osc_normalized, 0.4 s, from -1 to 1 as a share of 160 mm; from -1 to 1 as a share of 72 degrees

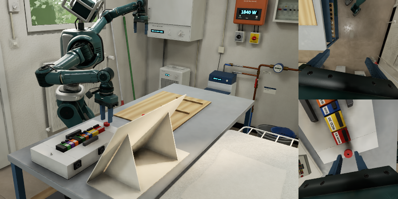R 168 -609 98, 0 0 -100, -66 75 0, 38. L 447 343 392, 0 0 -100, -57 82 0, 110. Base. Camera 156 -1805 624, 16 93 -34, 99 -16 4

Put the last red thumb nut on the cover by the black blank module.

[0.115, 0.103, 0.078, -0.001, -0.001, 0.105, 0.24, 0.000, 0.000, 0.000, 0.000, 0.000, 0.000, -1.00, 0.000, 0.000, 0.000]
